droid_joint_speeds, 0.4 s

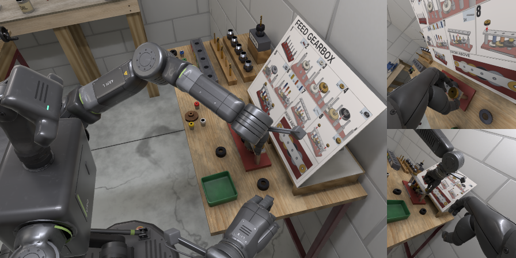R joints 89 70 -60 118 -91 43 -172, 518 -190 166, 37 34 -86, 64 58 50, 51, tips 15 14 124, 23 79 126, 6 79 125, -10 40 66, -21 39 59. L joints 128 -2 -119 62 97 -99 118, 602 53 111, 0 0 -100, -42 -91 0, 23, tips 15 -21 124, 15 -73 125, 7 -43 74, -10 -40 66, -21 -39 60. Torso joints 182. Base. Camera 404 -448 782, 2 67 -74, 98 -14 -10

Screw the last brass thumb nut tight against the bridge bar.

[0.00, 0.00, 0.00, 0.00, 0.00, 0.00, 0.00, 0.47, 0.000, 0.000, 0.000, 0.000, 0.000, 0.000, 0.000, 0.000, 0.000, 0.000, 0.000, 0.000, 0.000, 0.000, 0.000, 0.00, 0.00, 0.00, 0.01, -0.01, 0.01, -0.01, 0.84, -0.003, -0.013, 0.000, 0.000, 0.012, 0.000, 0.000, 0.000, 0.000, 0.000, 0.000, 0.000, 0.000, 0.000, 0.000, 0.000, 0.000, 0.000, 0.000]
